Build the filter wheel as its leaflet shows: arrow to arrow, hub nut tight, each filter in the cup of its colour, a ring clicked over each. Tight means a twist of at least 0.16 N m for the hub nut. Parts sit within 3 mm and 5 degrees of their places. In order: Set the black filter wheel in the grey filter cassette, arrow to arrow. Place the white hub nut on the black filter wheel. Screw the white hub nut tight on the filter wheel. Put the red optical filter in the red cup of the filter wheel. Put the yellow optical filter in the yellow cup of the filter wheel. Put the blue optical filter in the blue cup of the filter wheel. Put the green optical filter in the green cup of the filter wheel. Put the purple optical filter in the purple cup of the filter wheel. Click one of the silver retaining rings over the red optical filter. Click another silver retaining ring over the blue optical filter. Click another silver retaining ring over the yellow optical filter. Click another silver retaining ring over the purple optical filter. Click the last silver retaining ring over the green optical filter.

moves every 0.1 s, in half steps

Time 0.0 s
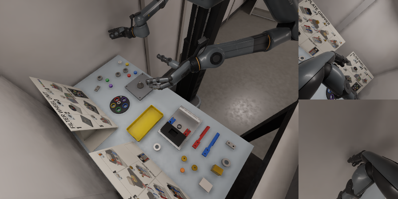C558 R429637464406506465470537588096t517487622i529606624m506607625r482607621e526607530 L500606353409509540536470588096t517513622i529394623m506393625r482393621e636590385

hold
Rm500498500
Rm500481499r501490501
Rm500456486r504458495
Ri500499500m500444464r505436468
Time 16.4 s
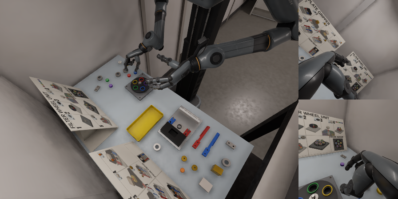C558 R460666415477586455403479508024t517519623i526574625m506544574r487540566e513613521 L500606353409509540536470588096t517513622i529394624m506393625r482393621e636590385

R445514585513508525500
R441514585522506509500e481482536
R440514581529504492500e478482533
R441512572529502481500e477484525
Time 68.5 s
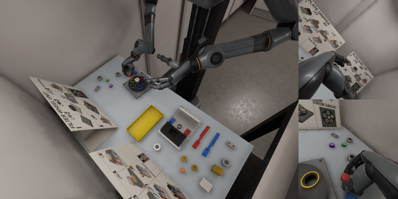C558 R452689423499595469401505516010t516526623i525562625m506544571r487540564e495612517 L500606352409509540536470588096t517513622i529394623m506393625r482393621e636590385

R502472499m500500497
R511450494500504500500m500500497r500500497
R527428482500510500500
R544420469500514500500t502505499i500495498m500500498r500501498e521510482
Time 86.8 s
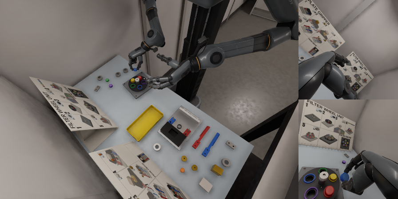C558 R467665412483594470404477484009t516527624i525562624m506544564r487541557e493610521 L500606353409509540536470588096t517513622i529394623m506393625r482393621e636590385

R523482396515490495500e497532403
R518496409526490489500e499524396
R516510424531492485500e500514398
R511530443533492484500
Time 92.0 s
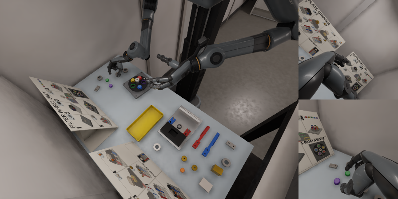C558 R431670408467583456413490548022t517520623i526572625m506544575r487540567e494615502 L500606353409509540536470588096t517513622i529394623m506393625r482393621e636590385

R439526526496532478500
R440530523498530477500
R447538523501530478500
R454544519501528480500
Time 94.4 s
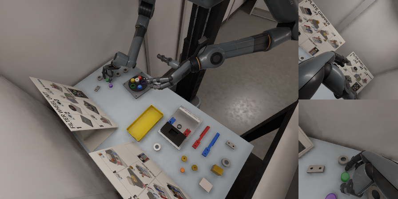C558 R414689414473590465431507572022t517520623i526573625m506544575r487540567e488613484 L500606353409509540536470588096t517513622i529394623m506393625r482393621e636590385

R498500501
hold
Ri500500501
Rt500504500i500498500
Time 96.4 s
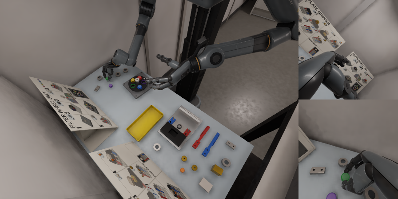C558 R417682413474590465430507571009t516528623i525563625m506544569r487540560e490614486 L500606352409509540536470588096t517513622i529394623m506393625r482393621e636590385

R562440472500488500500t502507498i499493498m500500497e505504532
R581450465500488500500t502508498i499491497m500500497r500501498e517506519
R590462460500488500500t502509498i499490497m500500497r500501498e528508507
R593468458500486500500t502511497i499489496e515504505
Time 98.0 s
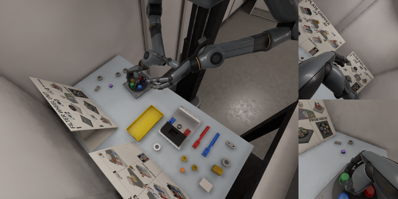C558 R462677394482590460416507554011t518527623i525563625m506545566r487542559e500616486 L500606353409509540536470588096t517513622i529394623m506393625r482393621e636590385

R500504500
R503508501
R503510501
R501510502
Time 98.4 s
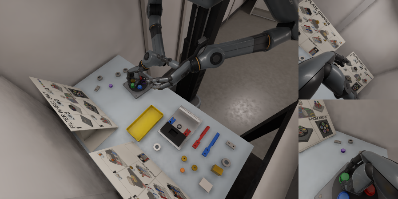C558 R463679394482590460416507555011t518527623i525563625m506545566r487541559e501616486 L500606352409509540536470588096t517513622i529394623m506393625r482393621e636590385

R500508500
R500510500
R500500500t501507499i499493498
Rm500499500r500501500
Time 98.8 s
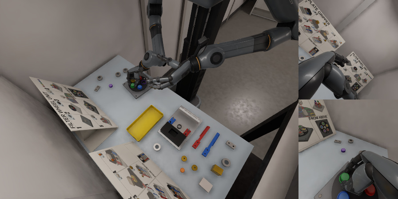C558 R463679394482590460416507554010t518527624i525563625m506545566r487542559e501616486 L500606353409509540536470588096t517513622i529394623m506393625r482393621e636590385

R500500500m500500499r500501499
hold
hold
hold
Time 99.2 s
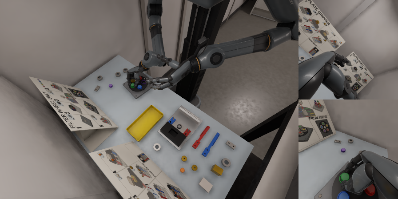C558 R463679394482590460416507554010t517527624i525563625m506545565r486543558e501616486 L500606352409509540536470588096t517513622i529394623m506393625r482393621e636590385

R500496500t501505499i499495499
R500492500m500500501r500499501
hold
Rm500499501
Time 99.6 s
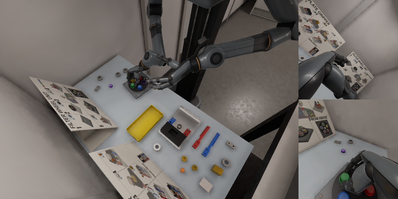C558 R463678394482590460416507554010t517527624i525563625m506544566r487542559e501616486 L500606352409509540536470588096t517513622i529394623m506393625r482393621e636590385

hold
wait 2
R501502497
R501506497
R502508499
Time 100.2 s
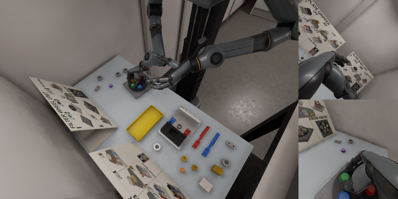C558 R463679394482590460416507554010t517527624i525563625m506544566r487542558e501616486 L500606352409509540536470588096t517513622i529394623m506393625r482393621e636590385

R500510500
R500500500t501507499i499493498
Rt501507498m500501500
Rt501509498i499491497m500501499r500501499
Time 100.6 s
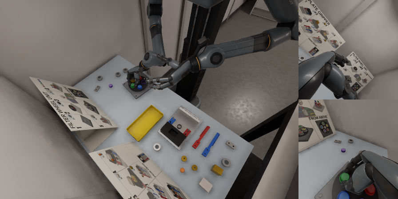C558 R463679394482590460416507554010t517527624i525563625m506544565r487542558e501616486 L500606353409509540536470588096t517513622i529394623m506393625r482393621e636590385

hold
hold
hold
R500494500t502506499i499493499m500500499
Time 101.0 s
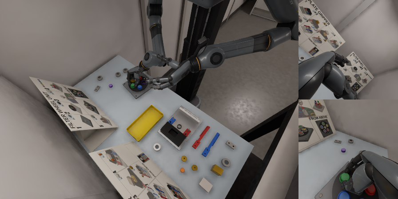C558 R463679394482590460416507554010t517527623i525563625m506545565r486543557e501616486 L500606353409509540536470588096t517513622i529394623m506393625r482393621e636590385

R501490502i499494499m500499500
R501492502m500499501r500499501
hold
Rm500500502
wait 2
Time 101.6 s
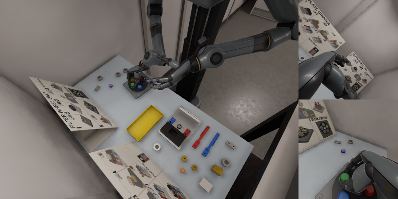C558 R463678394482590460416507554010t517527624i525563625m506544566r487542558e501616486 L500606352409509540536470588096t517513622i529394623m506393625r482393621e636590385

R498502501
R496506501
R496510501
R498510501
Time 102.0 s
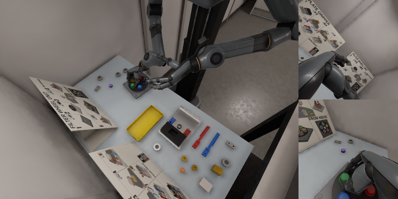C558 R462679394482590460416507554010t517527624i525563625m506544567r487542558e501616486 L500606352409509540536470588096t517513622i529394623m506393625r482393621e636590385

R500510500
R500500500t502508498i499492497r500500501
Rt502509498m500500499r500501500
Rr500501499
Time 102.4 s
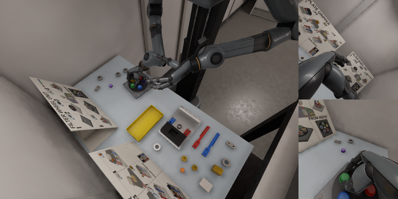C558 R462679394482590460416507554010t517527624i525562625m506544566r487542558e501616486 L500606352409509540536470588096t517513622i529394623m506393625r482393621e636590385

Rm500501498
hold
hold
R500496500t502507498i499493498m500500499r500500499
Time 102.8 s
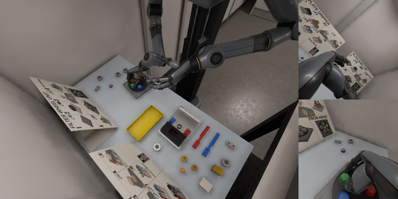C558 R462679394482590460416507554010t517527624i525563625m506545564r486543557e501616486 L500606353409509540536470588096t517513622i529394623m506393625r482393621e636590385

R500492500t502507499i500494499m500499500r500499500
R498494501m500499501r500499501
Ri499494498m500499502
Rt501506499r500500502
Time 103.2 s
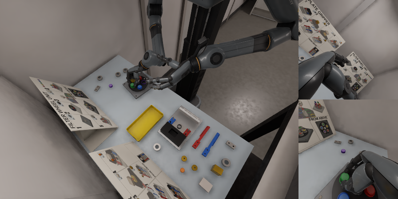C558 R462678394482590460416507554010t518527624i525563625m506544565r487542558e501616486 L500606352409509540536470588096t517513622i529394623m506393625r482393621e636590385

hold
hold
R504498499
R506496498
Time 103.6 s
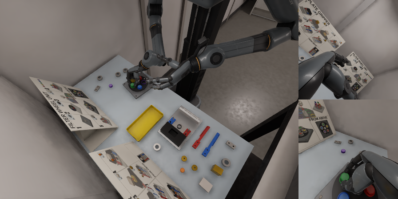C558 R463678394482590460416507554010t518527624i525563625m506544566r487542559e501616486 L500606352409509540536470588096t517513622i529394623m506393625r482393621e636590385

R506502498
R502508499
R500510500
R500510500
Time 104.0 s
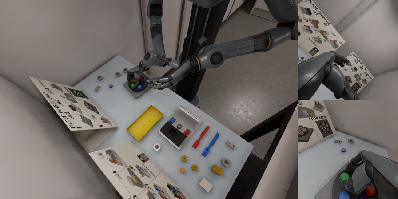C558 R463679394482590460416507554010t518527624i525563625m506544566r487542559e502616486 L500606353409509540536470588096t517513622i529394623m506393625r482393621e636590385

R500500500t501508498i499492498
Rt501509498m500501500r500500499
Rm500501499
Ri499491497m500501498
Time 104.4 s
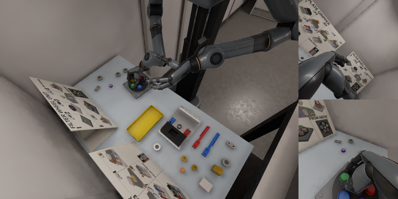C558 R463679394482590460416507554010t517528624i525563625m506545565r487542558e502617486 L500606352409509540536470588096t517513622i529394623m506393625r482393621e636590385

hold
hold
R502496499500508500500t502507498i499493498
R502494499500516500500t502506499i499494499m500499501
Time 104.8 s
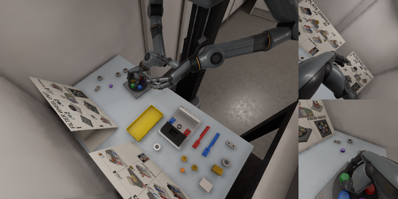C558 R463679394480590461419507558010t517527624i525563625m506545564r487542557e502616485 L500606353409509540536470588096t517513622i529394623m506393625r482393621e636590385

R502496499500520500500m500499502r500500501
R502500499500520500500
R500500500500512500500i499493498
Rm500500501r500500501
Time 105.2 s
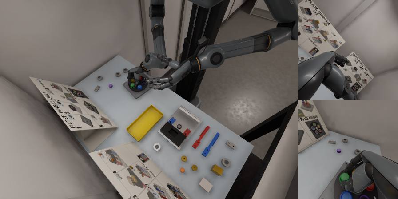C558 R463678394476590463425507566010t518527624i525563626m506544566r487542558e504616481 L500606352409509540536470588096t517513622i529394623m506393625r482393621e636590385

R500500500500502500500t501508498i499492497
Rt501510498i499491497m500500499r500500499
Rm500501498
R500504500
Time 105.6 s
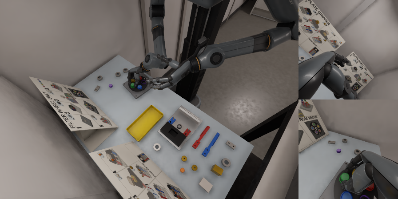C558 R463678394476590463426507567010t517527624i525563625m506545565r487542558e505616480 L500606352409509540536470588096t517513622i529394623m506393625r482393621e636590385

R498508501500498500500t502507498i499493498
R500500500500500500500t502509498i499492497
Rt502510498i499490497m500500499
Rr500501500
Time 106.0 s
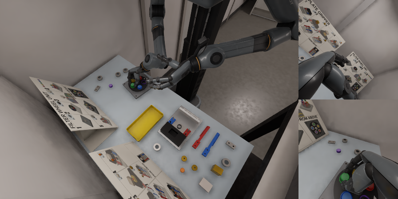C558 R463678394476590464426507567010t517527624i525563625m506545564r487542557e505616480 L500606353409509540536470588096t517513622i529394623m506393625r482393621e636590385

hold
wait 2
R498500501500496500500t502509498i499491497r500500499
R496498499506486498500t502506498i499494498m500500501r500499500
R496496499511474496500m500499502r500499501
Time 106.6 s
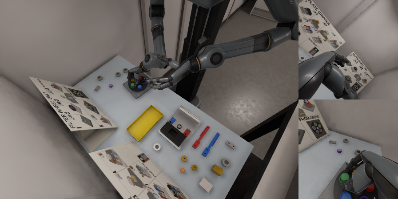C558 R463678394478591464423506563010t517527624i525563625m506545564r486543556e504616481 L500606352409509540536470588096t517513622i529394623m506393625r482393621e636590385

R495496498513468493500r500499502
R496498499511470494500m500499502
R496500499508482497500
R498500501502494499500
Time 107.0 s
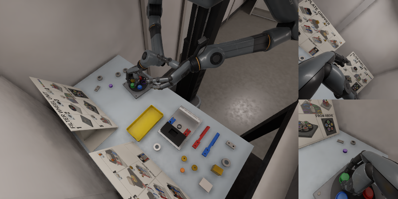C558 R462678394488594468412505548010t518527623i525563625m506544566r487542558e500616484 L500606353409509540536470588096t517513622i529394623m506393625r482393621e636590385

hold
hold
hold
R500504500
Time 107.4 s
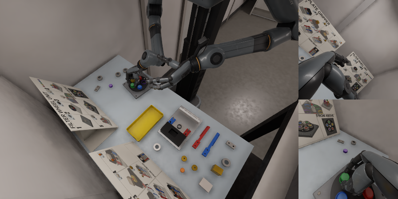C558 R462678393488594468412505547010t518527623i525563625m506544566r487542558e500616485 L500606352409509540536470588096t517513622i529394623m506393625r482393621e636590385

R502506499
R502508499
R502508499
R500510500
